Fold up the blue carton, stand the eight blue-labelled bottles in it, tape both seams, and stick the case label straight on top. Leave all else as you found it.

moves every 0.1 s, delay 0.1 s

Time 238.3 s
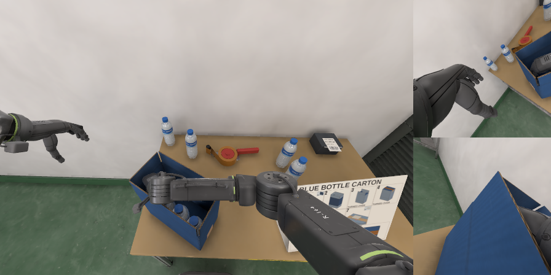C548 R447651318488599499443494582029t512518604i518559606m503559605r490555602l476557592e542601293 L405592323501600500469500405068t512501605i517420606m503420605r490420602l477421590e369552232 E501547

R501476499t500498500m500507500 Ll500498499
R502468500i500502499
R504458501i500499500m501505500
R507451502m501504500
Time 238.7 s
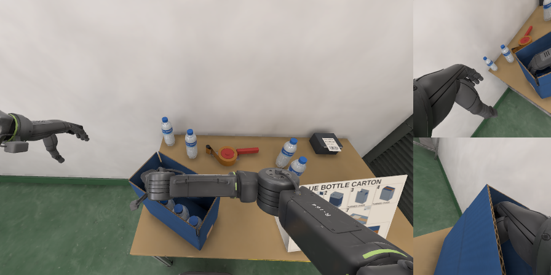C548 R447643318488599499443494582038t512515604i518565605m503565605r490564602l476565592e542599294 L405592323500600500469500405068t512501605i517420606m503420605r490420602l477421590e369552232 E501547

R510444503e508472518 Ll499498499
R513441504m500499500e510457524 L502499499
R518441511501500499500m500496500e514442528 L501502504500499501500
R525447520501502498500e519435527 L499508510501498502500
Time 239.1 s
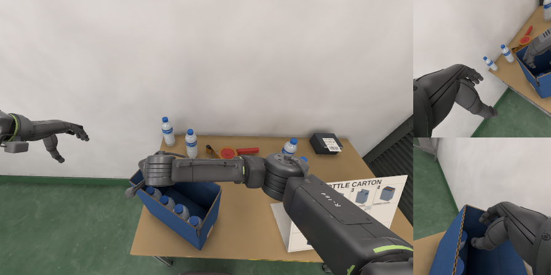C548 R451626320487599499443493582038t512515604i518564605m504567605r490564602l476566592e545591300 L406592323501600500469500405068t512501605i517420606m503420605r490420602l477422591e370552232 E501547

R537468534502504496500e527448519 L497517521502497503500
R549491545502506495500e535470509 L495525531503496503500
R559507551503507495500e541488501 L494530538503495504500
R565514550504508495500e543495497 L494532541504494504500
